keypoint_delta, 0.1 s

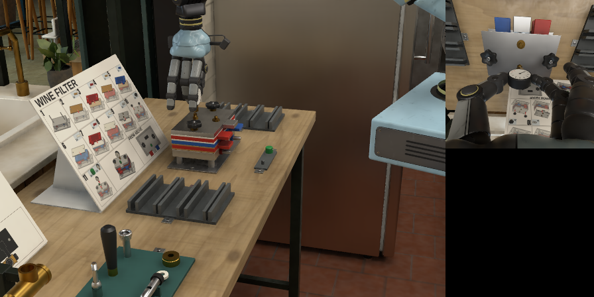R -90 503 1573, 0 100 0, -30 0 -95, 42, tips 0 -34 175, 30 94 176, 0 32 177, -30 96 176. Camera 684, -1 39 92, 100 2 0

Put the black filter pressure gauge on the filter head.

R500509500495500486504500514t500532488i500500500m500455479r500500500
